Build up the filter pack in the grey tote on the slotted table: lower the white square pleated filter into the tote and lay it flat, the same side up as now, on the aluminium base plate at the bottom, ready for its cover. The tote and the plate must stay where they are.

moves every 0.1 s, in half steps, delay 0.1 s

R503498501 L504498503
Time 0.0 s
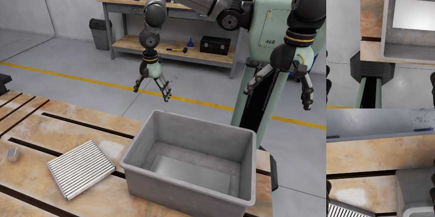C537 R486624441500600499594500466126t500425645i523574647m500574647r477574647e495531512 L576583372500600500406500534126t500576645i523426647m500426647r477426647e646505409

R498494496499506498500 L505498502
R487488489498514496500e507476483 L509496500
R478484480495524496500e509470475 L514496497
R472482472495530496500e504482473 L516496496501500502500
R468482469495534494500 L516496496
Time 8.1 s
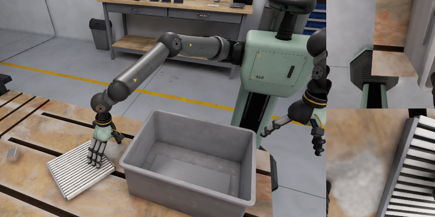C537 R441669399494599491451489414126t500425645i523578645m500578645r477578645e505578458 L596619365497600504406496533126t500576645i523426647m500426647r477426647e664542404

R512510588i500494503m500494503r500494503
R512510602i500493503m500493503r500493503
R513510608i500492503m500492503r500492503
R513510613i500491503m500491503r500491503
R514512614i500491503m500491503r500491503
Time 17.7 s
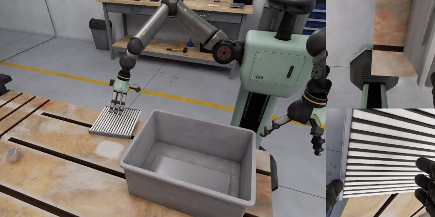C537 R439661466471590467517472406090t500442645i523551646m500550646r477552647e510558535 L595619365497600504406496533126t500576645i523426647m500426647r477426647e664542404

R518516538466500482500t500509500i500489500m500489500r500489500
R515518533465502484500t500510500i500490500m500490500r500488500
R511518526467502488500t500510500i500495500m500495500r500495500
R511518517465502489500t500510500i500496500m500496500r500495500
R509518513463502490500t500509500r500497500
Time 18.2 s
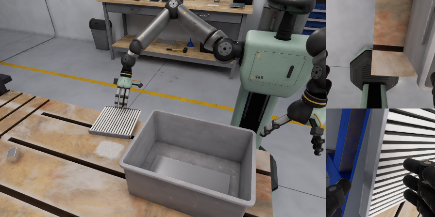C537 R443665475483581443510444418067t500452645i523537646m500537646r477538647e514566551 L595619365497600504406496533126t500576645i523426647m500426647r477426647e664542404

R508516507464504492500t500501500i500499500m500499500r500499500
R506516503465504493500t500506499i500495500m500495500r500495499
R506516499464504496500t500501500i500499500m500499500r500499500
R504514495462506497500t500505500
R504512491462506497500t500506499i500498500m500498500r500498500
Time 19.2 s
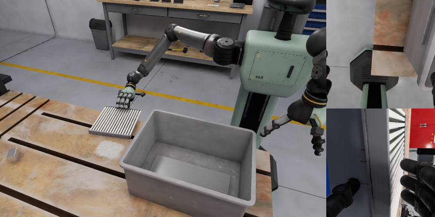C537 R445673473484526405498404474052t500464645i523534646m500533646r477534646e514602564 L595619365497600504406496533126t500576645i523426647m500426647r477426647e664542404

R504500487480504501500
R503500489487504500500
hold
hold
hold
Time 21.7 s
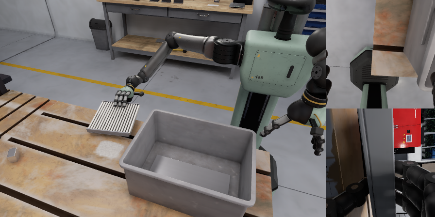C537 R444661466485504401499400496017t500482643i523517646m500517647r477517646e515612564 L595619365497600504406496533126t500576645i523426647m500426647r477426647e664542404

R485406449485488501500t500525488 L503498501
R486406442484486499500
R489412440486486498500
R492414437488484499500
R498418431493482499500
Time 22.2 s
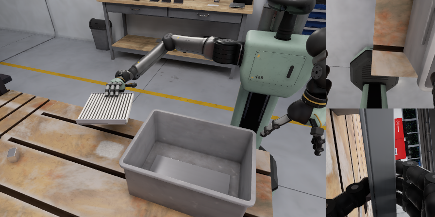C537 R440637451498491400498400509017t500483643i523517647m500517647r477517647e510612558 L595619365497600504406496533126t500576645i523426647m500426647r477426647e664542404

R502416427493482499500
R509422426495482498500
R514424423497480499500
R524430420502478499500
R530434419503476501500
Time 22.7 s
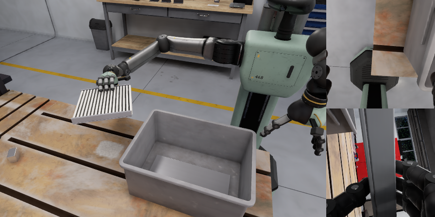C537 R442616431516488402494401511017t500483643i523517647m500517647r477517647e501610546 L595619365497600504406496533126t500576645i523426647m500426647r477426647e664542404

R538436417505474502500
R544442421509474504500
R552450421510474506500
R561452421511472508500
R567458425514472509500
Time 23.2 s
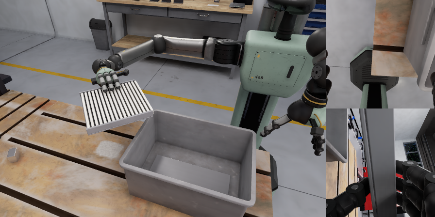C537 R454602409541496409496400502017t500483643i523517647m500517647r477517647e493605530 L595619365497600504406496533126t500576645i523426647m500426647r477426647e664542404

R573462428514472511500
R578468433515472515500
R584470436515470517500t500524489i500483493m500483493r500483493
R589476441515470517500
R590480444516470519500
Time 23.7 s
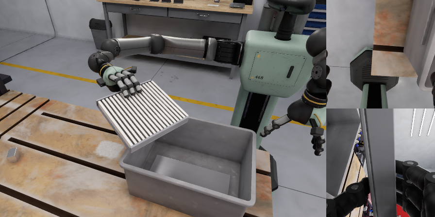C537 R473595392561512422507401491017t500483643i523517647m500517647r477517647e489596508 L595619365497600504406496533126t500576645i523426647m500426647r477426647e664542404

R589486449516472519500
R589486454515474519500e524430424
R587492459514474522500e528432429
R584494463514472522500e534432426
R582496467516472521500
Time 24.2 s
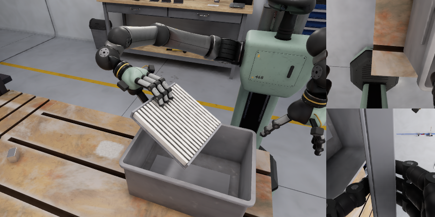C537 R497592379575535443530406482017t500483643i523517647m500517647r477517647e494578487 L595619365497600504406496533126t500576645i523426647m500426647r477426647e664542404

R577498471516474521500
R566500479512476519500
R553498486511478517500
R536498491509484513500
R524498494506490508500
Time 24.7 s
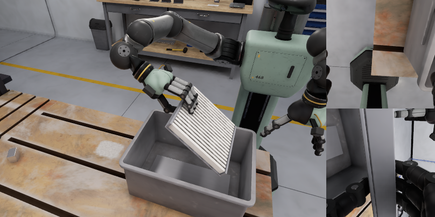C537 R517592372577556469553417480017t500483643i523517647m500517647r477517647e506562470 L595619365497600504406496533126t500576645i523426647m500426647r477426647e664542404

R513498500504494503500
R505498502501498502500
hold
hold
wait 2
R504498503
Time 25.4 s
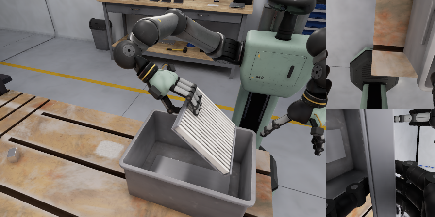C537 R518593371576559473556419480017t500482643i523517647m500517647r477517647e510559466 L595619365497600504406496533126t500576645i523426647m500426647r477426647e664542404

R505500502
hold
R504498503
Rt500523490i500482493m500482493
hold
R501510502t500518493i500486494m500485494r500486494
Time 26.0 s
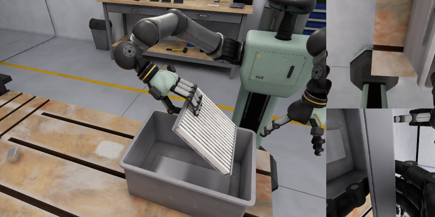C537 R519593372576559473556419480017t500482644i523517647m500517647r477517647e510559467 L595619365497600504406496533126t500576645i523426647m500426647r477426647e664542404

R498534501t500515495i500488495m500488495r500488495
R496562502t500513496i500490496m500489496r500490496
R499584503501500502500t500511497i500491497m500491497r500491497
R500598504502500504500t500511497i500492497m500492497r500493497
R503600505502500504500t500510497i500493497m500493497
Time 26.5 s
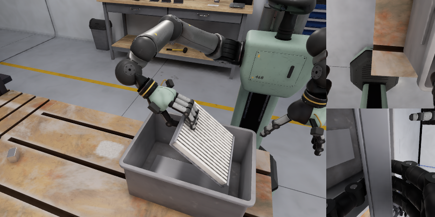C537 R518606371576560473556420480018t500480645i523516646m500516646r477516646e506565467 L595619365497600504406496533126t500576645i523426647m500426647r477426647e664542404

R502598504502500504500t500510497i500494498r500494498
R502594504500500504500m500494498
R502584504500500504500t500509497r500495498
R500572504
R494554505501500506500
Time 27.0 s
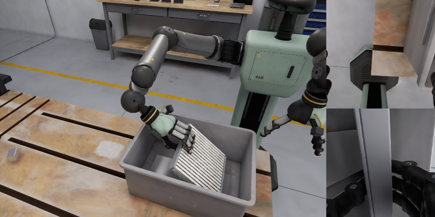C537 R517633372573563474559422479018t500480645i523516646m500516646r477516646e501575467 L595619365497600504406496533126t500576645i523426647m500426647r477426647e664542404

R487538509504500512500
R482526509506500515500i500495498
R482520509507500517500
R486518507506500515500t500509497m500495498e511498478
R492514506503500510500i500497499r500496499
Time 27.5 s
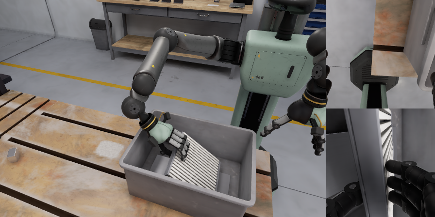C537 R513645374566572477568430476019t500478646i523515646m500515646r477515645e502576465 L595619365497600504406496533126t500576645i523426647m500426647r477426647e664542404

R497508504503500505500
hold
Rt500511496m500497499r500498500
R503498501
hold
Rt500504499i500503499m500503499r500503499
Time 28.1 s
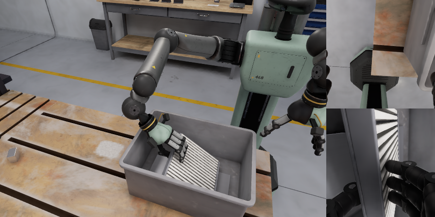C537 R512646374564574478570433475019t500478646i523515645m500515645r477516646e502576464 L595619365497600504406496533126t500576645i523426647m500426647r477426647e664542404

Ri500506502m500506502r500506502
Ri500506502m500506502r500506502
Ri500506502m500506502r500506502
Rt500503499i500506501m500506501r500506501
Rt500503499i500506501m500506501r500506501
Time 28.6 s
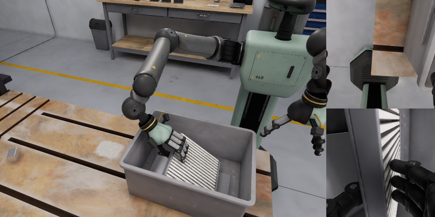C537 R511647374563574478570433475024t500480645i523521647m500521647r477522647e503576464 L595619365497600504406496533126t500576645i523426647m500426647r477426647e664542404

Ri500506501m500506501r500506501
Rt500503499i500506501m500506501r500506501
Ri500506501m500506501r500506501
Rt500503499i500506501m500506501r500507501
Ri500507501m500507501r500507501
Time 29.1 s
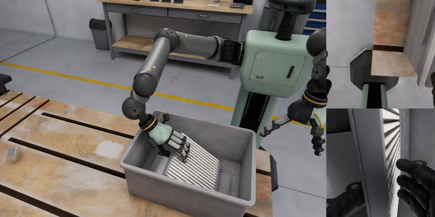C537 R512646374563574478570433475030t500482645i523529648m500529648r477529649e503576464 L595619365497600504406496533126t500576645i523426647m500426647r477426647e664542404

Rt500503499i500507500m500507500r500507500
Ri500507500m500507500r500507500
R499502503501502502500t500503499i500507500m500507500r500507500
R494512505502502508500t500503499i500507500m500507500r500507500
R490518507505500513500i500507500m500507500r500507500e507504483
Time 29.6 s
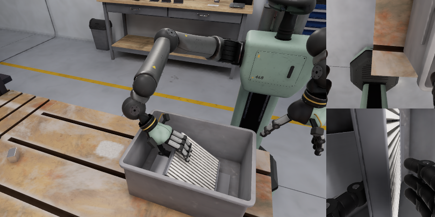C537 R511647374563574478570433475037t500484644i523538649m500538649r477539649e503576464 L595619365497600504406496533126t500576645i523426647m500426647r477426647e664542404

R489518506507500517500t500503499i500507500m500507500r500507500e510504477
R491520505507500519500i500507500m500507500r500507500e511500478
R494520505507500519500t500503499i500507499m500507499r500507499e510500481
R494518505507500519500i500507499m500507499r500507499e509502482
R494518505506500515500t500503499i500507499m500507499r500507499e509504482
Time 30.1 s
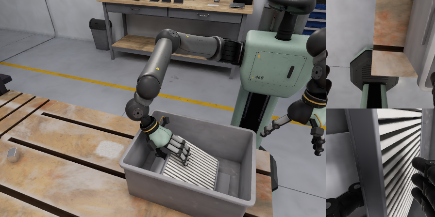C537 R508653375551584481579446471046t500486643i523549649m500549649r477550649e504576461 L595619365497600504406496533126t500576645i523426647m500426647r477426647e664542404

R496516505505500513500i500507499m500507499r500507499e508504485
R497518506504500512500t500503499i500507499m500507499r500507499e506506486
R497514504503500510500i500507499m500507499r500507499e504508487
R496514505504500507500i500507499m500507499r500507499e504510487
R497512504503500505500t500502499i500507498m500507498r500507498e504512487
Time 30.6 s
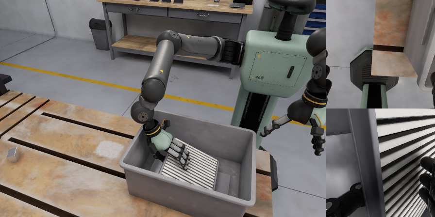C537 R506658376541590485584456469052t500489643i523558648m500558648r477559648e505577459 L595619365497600504406496533126t500576645i523426647m500426647r477426647e664542404

R497510504501500506500t500503499i500507498m500507498r500507498e502512487
R497510504501500506500i500507498m500507498r500507498e502512487
R499510503503500505500i500507498m500507498r500507498e503510489
R499510503503500505500t500502499i500507498m500507498r500507498e503512489
R499508503i500506498m500506498r500506498e503510489
